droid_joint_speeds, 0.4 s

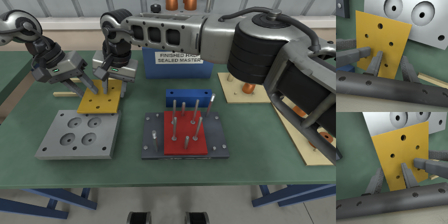R joints 87 -12 -95 53 -81 69 -118, 476 174 67, -1 31 -95, -2 95 31, 42. L joints 99 57 -110 92 -69 67 -150, 473 259 68, 1 -31 -95, -2 95 -31, 42. Torso joints 382. Base. Head 0 52. Camera 116 0 420, 62 0 -79, 0 -100 0

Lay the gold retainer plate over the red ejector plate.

[0.16, 0.20, 0.07, 0.34, 0.04, 0.08, 0.16, 0.65, 0.14, 0.00, 0.07, 0.14, 0.01, 0.13, 0.20, 0.64, 0.000, 0.000, 0.000, 0.000, 0.00, 0.00]
